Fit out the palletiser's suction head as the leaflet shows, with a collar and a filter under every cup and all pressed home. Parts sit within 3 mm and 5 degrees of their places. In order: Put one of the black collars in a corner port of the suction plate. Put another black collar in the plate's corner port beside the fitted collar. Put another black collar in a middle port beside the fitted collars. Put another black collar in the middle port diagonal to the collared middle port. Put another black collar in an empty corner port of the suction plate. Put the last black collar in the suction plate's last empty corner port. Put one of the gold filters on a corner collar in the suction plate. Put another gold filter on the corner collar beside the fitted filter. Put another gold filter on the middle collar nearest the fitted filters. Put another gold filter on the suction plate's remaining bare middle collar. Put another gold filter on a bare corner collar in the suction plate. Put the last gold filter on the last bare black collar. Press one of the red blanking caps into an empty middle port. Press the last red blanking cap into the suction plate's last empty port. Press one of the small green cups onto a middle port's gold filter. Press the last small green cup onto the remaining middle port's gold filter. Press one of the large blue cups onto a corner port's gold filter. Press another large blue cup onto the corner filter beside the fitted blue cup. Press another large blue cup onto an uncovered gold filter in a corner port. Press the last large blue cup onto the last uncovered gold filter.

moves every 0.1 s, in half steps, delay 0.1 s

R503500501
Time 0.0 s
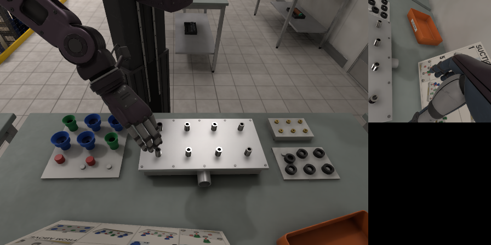C548 R478588323500600500580500440080t513490603i518589604m503590605r489590602l476588586e411503359

R503496501
R503492501
R502490504
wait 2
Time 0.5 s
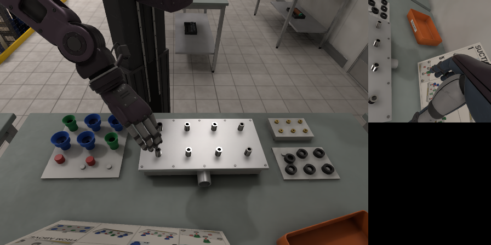C548 R478587323500600500580500440080t513490603i518589604m503590605r489590602l476588586e411502359

R503500501
hold
hold
hold
R503500503
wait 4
Ri501500500r500491501l500498501
Rm501500500r500464495l502480506
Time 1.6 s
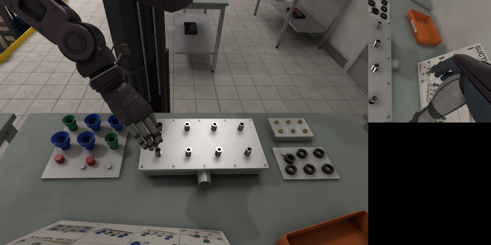C548 R478587323500600500580500440080t513490603i518589604m503590605r489590602l476588586e411502359

Ri502500500m502500500r502447473l505455497
Rr502458456l506449473
Rr502481463l503469461
Rl501490471
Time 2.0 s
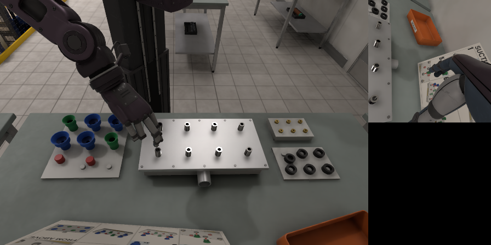C548 R478587323500600500580500440080t513490603i520589604m505590605r491534568l482535573e411502359

Rl500500487
Rr500500496l501500495
B501503498
Rr500500498 B503511492
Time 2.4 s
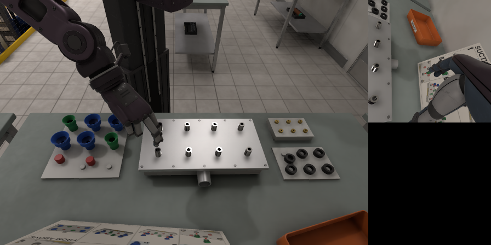C548 R478587323500600500580500440080t513489603i520589604m505590605r491533557l482532551e412502359

B506522485
B509533478
B513543471
B516551465
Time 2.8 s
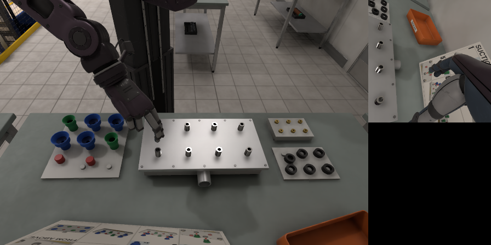C548 R480587330500600500577500436080t513489603i520589604m505590605r491533556l482533550e417502372

B518557460
B519562457
B520563456
B520564455
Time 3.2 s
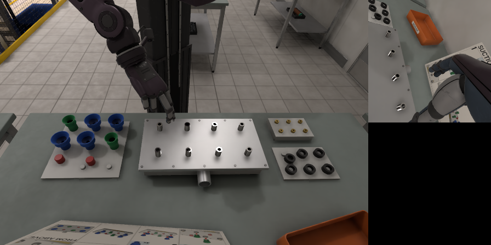C548 R488587345500600500569500427080t513489603i520589604m505590605r491533556l482533550e430502395

B519562457
B518560459
B516554463
B514547467
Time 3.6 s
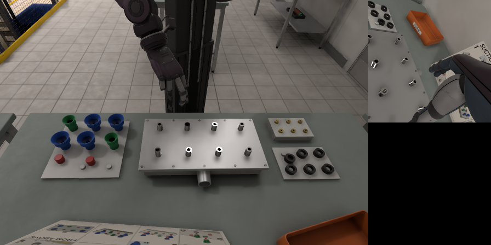C548 R497586360500600500559500419080t513489603i520589604m505590605r491533556l482533550e445502416

B511538474
B508527481
B505516488
hold
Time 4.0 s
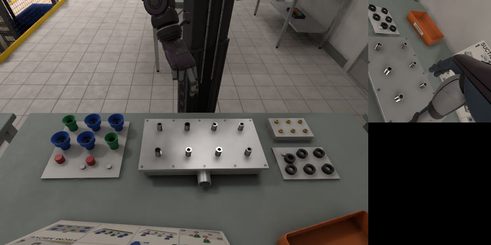C548 R503586368500600500553500415080t513489603i520589604m505590605r491533556l482533550e454502426

hold
hold
hold
hold
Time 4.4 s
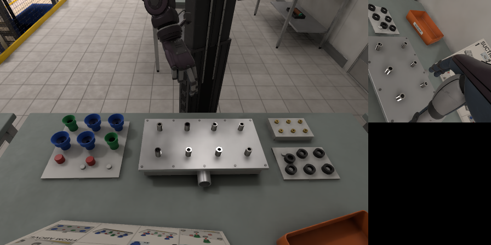C548 R502587368500600500553500415080t513489603i520589604m505590605r491533556l482533550e453502426

hold
hold
hold
hold
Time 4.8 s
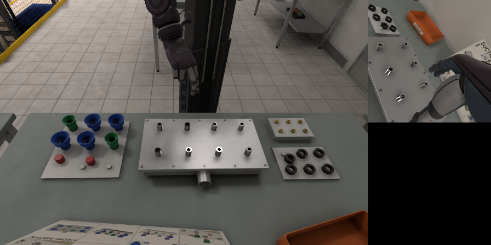C548 R503587368500600500553500415080t513489603i520589604m505590605r491533556l482533550e453502426

hold
hold
R503502501
R503512501e500512500
R503528501e500528500
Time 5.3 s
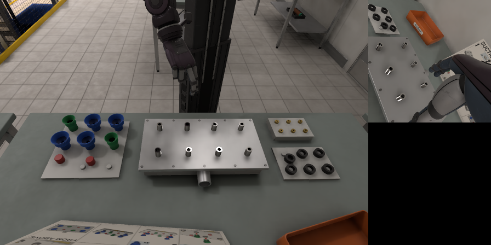C548 R503587368500600500553500415080t513489603i520589604m505590605r491533556l482533550e453503426

R503544501e499544498
R503552501e498552496
R503550501e498548496
R503542501e501542497
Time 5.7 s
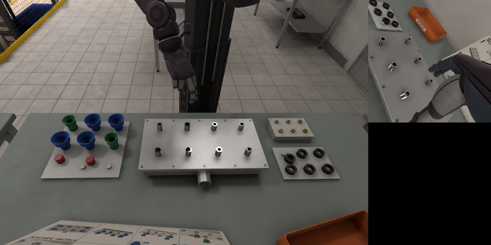C548 R503597368500600500553500415080t513489603i520589604m505590605r491533556l482533550e453512426

R503538501e502538499
R503542501e502542499
R503544501e502544499
R503540501e503542501
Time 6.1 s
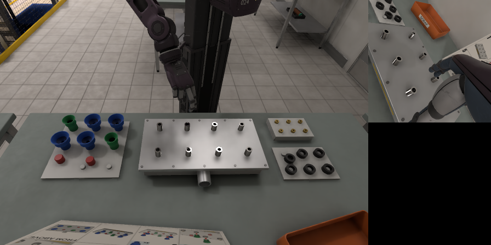C548 R503605368500600500553500415080t513489603i520589604m505590605r491533556l482533550e453520426

R503528501e503530503
hold
hold
hold
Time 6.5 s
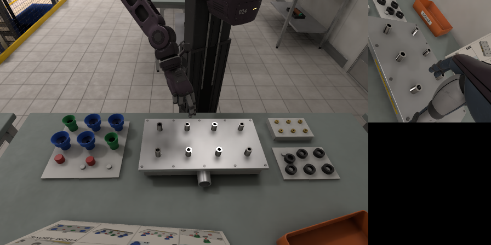C548 R503608368500600500553500415080t513489603i520589604m505590605r491533556l482533550e454524426

hold
hold
hold
R509500500502502495500
R522500499505506487500
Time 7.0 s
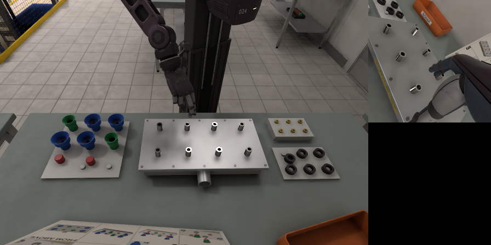C548 R503608368501600500552500415080t513489603i520589604m505590605r491533556l482533550e454524426

R537500499509512476500
R554498498515518465500
R571494497521524453500
R586486492527528442500
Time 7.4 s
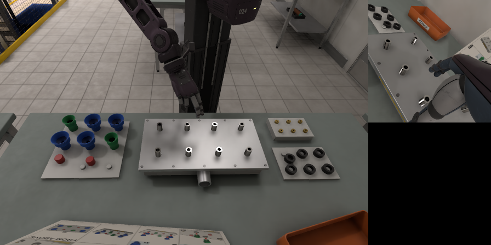C548 R513608368523597508542498409080t513489603i520589604m505590605r491533556l482533550e454527423

R597476487532532433500
R603466480538538424500
R610454471545544414500
R607442461553548408500
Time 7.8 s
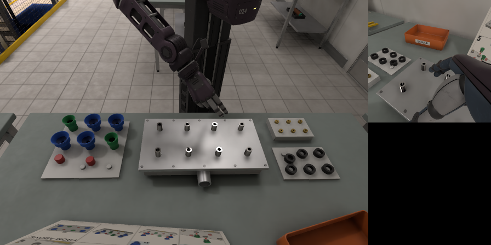C548 R533601365569570518519506402080t513489603i520589604m505590605r491533556l482533550e455535416

R603432452561552401500
R591426440567554396500
R578426426573556393500
R563434415579556392500
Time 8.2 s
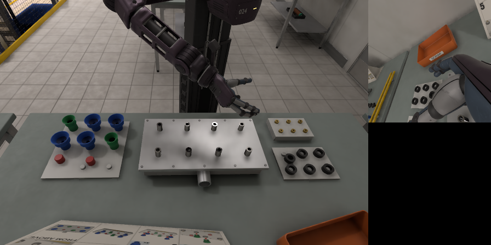C548 R552585353600503504502543410080t513489603i520589604m505590605r491533556l482533550e460546407

R548448406586558389500
R534468404592558391500e553552446
R522492403598560391500e556548449
R515520410603560393500e561544451
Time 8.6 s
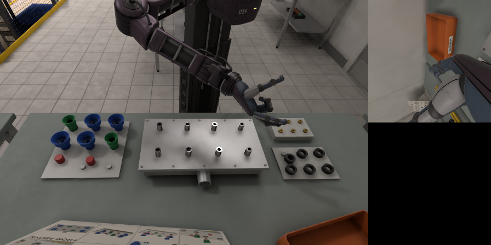C548 R558576332572449452521581446080t513489603i520589604m505590605r491533556l482533550e470557397

R511548423610560392500e565540454
R516566438612560393500e566530455
R521578458611560396500e565524460
R529584476610560398500e565520464
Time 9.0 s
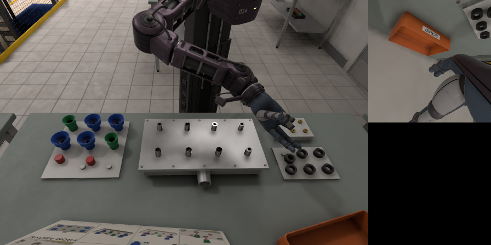C548 R559588317510476404568572489080t513489603i520589604m505590605r491533556l482533550e482563388

R537582494606562400500e562512468
R547574512603564406500e559508471
R553562527597564413500e556500473
R559548535591562420500e551498477
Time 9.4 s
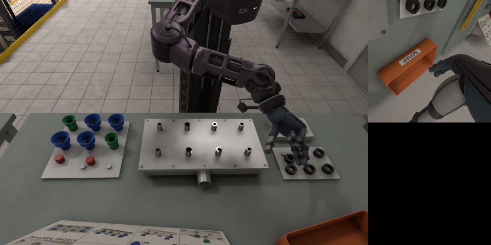C548 R566605318477548415596524487080t513489603i520589604m505590605r491533556l482533550e494566383

R562534540584560428500e548498481
R563522544577556437500e545498484
R559512544569552449500e540496487
R554504542560546458500e536490486
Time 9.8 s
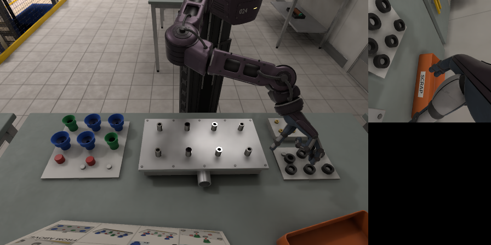C548 R578612327483591462589498455080t513489603i520589604m505590605r491533556l482533550e503565379

R549498537553540466500e530490489
R541496532543532474500e525496493
R533494525533524481500e520498496
R523494518522518486500e512498497
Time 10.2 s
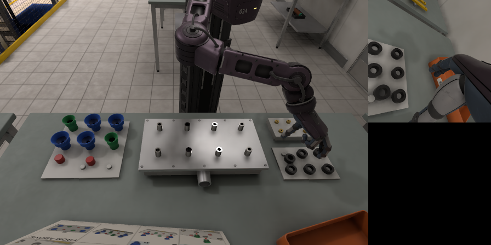C548 R587612334497600494576499435080t513489603i520589604m505590605r491533556l482533550e508564378

R514496511512510492500
R505498506505504498500
R502498504
hold
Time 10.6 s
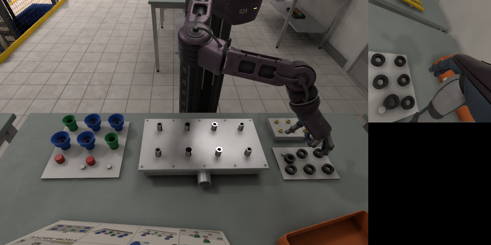C548 R589612336500600500572500431080t513489603i520589604m505590605r491533556l482533550e509564377

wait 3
R500498504
R498498505
hold
R499498503
hold
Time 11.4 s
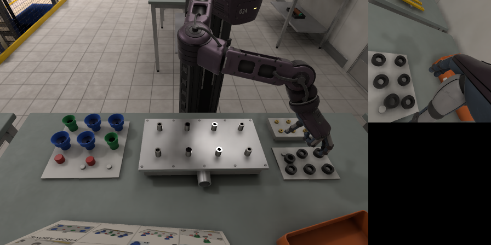C548 R588612336500600500573500431080t513489603i520589604m505590605r491533556l482533550e509564377

hold
R501512497t500506501i500492501m500493500
R501528493t500512501i500485501m500488500
R499552487t500513501i500487501m500488500
R498568481t500512500i500489500m500488500
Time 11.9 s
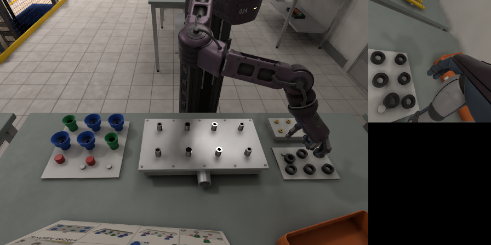C548 R588617334500600500573500431064t513500605i520576606m505579605r491533556l482533550e510566378

R498576477t500512500i500490500m500488500
R499572478499500498500t500505500i500499500m500498500
R498556481t501518498i499493499m500492499r500501498l500501498
R498538486t500504500i500498500m500497500r500501500l500501500
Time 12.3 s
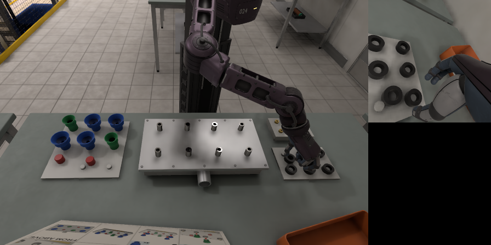C548 R588631330500600501573500431044t513512604i520569606m505570605r491534555l482533550e514572379

R499520494t501517497i500489499m500489498r500500498l500500499
Rt499495500i501500500m500499500r500500501l500500501
hold
Rt499491501r500500501l500500501
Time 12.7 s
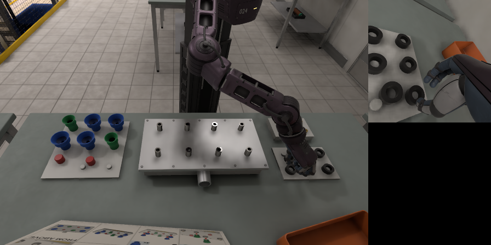C548 R588633328501600500573500431035t513517604i520564605m505564605r492534555l482533550e516573379

hold
R502504504
R505516506
R506526508
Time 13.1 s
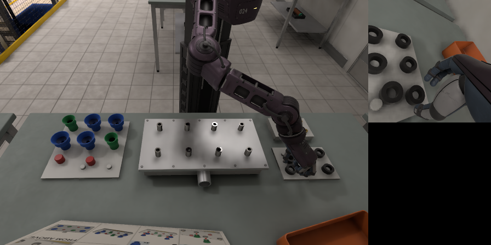C548 R588634329500600500573500431040t512513604i520565605m505565605r492534556l482533550e516574380

R506530508
R504522505
R502510504
hold
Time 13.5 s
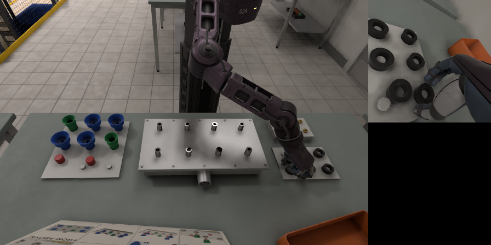C548 R589639329500600500573500431040t512513604i520565605m505565605r492534556l482533550e518576380

hold
Rt500505500i500495500m500496500
R501500502
Rt500505500i500495500m500496500
Ri500499500m500499500
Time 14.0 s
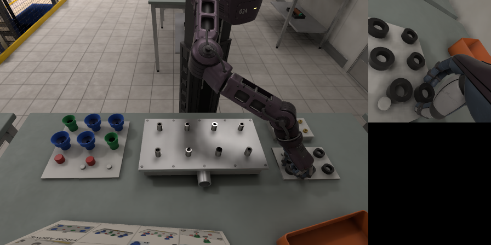C548 R589639329500600500573500431032t512517604i520561605m505562605r492534556l482533550e518576381

Rt501512498i499495499m500495499r500500498l501500499
Rt501504500i499497500m500498500r500500499l501500500
Rt501514497i499493499m500494499r500500498l500500498
Rt501515496i499492498m500494498r500500497l500500498
Rt501514496m500493498
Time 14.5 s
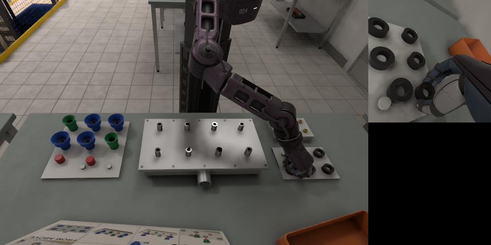C548 R588639329500600500573500431025t513521604i520558605m505559605r492534553l482533548e518576381

Rt501509498i500494499m500495499r500500498l501500498
Rt500506499i500496500m500497500r500500498
Rt500505499i500497500m500498500r500500498l500500498
Rt500503500i499498500m500499500r500501498
R501496502t500502500r500501499l500501499
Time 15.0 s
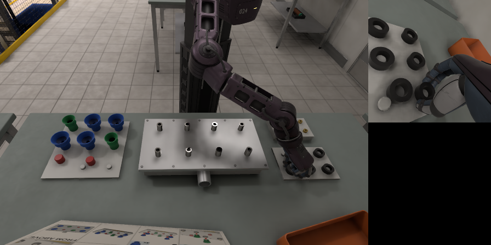C548 R589639329501600500573500431026t512520604i520558606m505559605r492534550l482533546e518576381

R501486502i500499500m500499500r500501501l500500501
R499470503t500502500r500500502
R490448502r500500503l500500502e474472492
R477430503t500502499m500500499e460460489
